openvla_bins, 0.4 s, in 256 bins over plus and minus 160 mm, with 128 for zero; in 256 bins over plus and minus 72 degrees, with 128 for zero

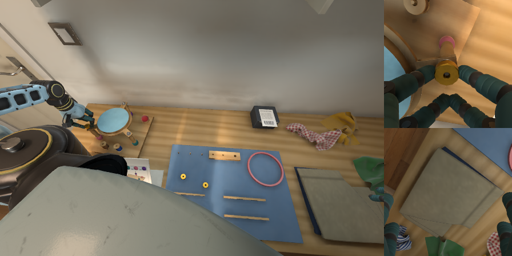R 542 226 364, 0 54 84, -52 -72 46, 112, tips 19 -66 131, 19 66 131, -19 66 131, -19 -66 131. L -496 -26 690, -2 47 88, -98 16 -11, 20, tips 19 17 131, 19 -19 131, -19 -4 131, -19 7 131. Base. Head 29 57. Camera 711, 0 -54 -84

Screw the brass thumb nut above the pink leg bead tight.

128 128 128 128 128 128 255 128 128 128 128 128 128 128 128 128 128 128 128 129 128 128 128 134 137 11 128 128 128 128 128 128 128 128 128 128 128 128 128 128 128 128 128
